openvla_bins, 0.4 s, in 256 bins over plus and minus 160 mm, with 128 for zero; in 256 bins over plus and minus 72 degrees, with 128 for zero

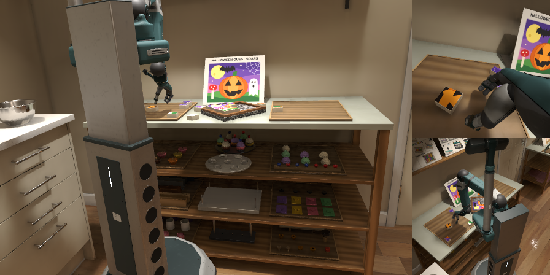R -246 -200 1745, -34 81 48, 61 -20 77, 61, tips 15 9 124, 21 85 125, 4 85 125. Base. Camera 402, -6 -95 -31

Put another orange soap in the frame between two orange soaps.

109 130 133 130 125 130 162 128 128 128 128 128 128 128 128 128 128 128 128
